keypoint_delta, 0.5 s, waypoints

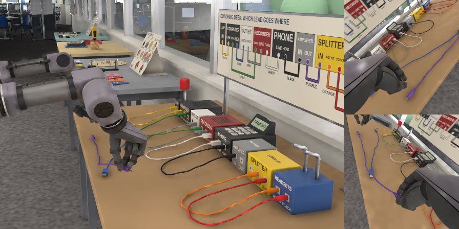R -125 408 1031, -8 100 5, 58 0 81, 7, tips 15 36 124, 21 58 125, 5 58 125, -12 43 55, -28 40 51. L -277 409 1475, 0 100 -5, -100 0 5, 1, tips 15 -39 124, 21 -56 126, 5 -54 125, -11 -41 62, -27 -38 56. Base. Camera 1291, 0 26 97, 100 0 0

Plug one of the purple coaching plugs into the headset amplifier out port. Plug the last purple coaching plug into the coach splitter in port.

R500500500504500506496500495t502521492i499488496m500489495r500499501l500500500 L491508525465499494517503526t500515500i501487500m500486500r500501505l500501503 B500500500
